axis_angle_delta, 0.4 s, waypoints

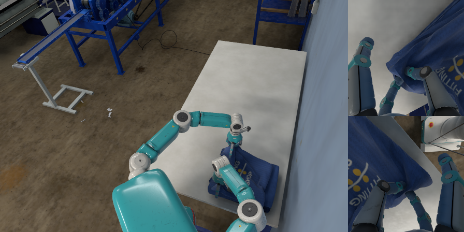R 396 124 144, 5 5 -100, -65 76 0, 2, tips 0 -9 121, 75 0 122, 0 7 119, -75 0 122. L 593 291 148, 0 0 -100, 65 -76 0, 2, tips 0 5 121, 76 0 122, 0 -10 120, -85 0 118. Base. Camera 3 -422 1425, 23 64 -74, 89 -44 -11

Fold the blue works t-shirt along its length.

right position: 0.2 -0.5 2.5; rotation: 0.79 -0.61 0.05 0.7; gripper: 0.0; thumb: 0.0 1.3 -0.8; index: 0.1 0.0 0.0; middle: 0.0 -1.6 -1.0; ring: 0.0 0.0 0.0
left position: 0.5 -0.2 2.5; rotation: -0.08 -1.00 -0.01 1.3; gripper: 0.0; thumb: 0.0 -1.3 -0.9; index: 0.0 0.0 0.0; middle: 0.0 1.8 -1.2; ring: 0.0 0.0 0.0
base: 0.0 0.0 0.0
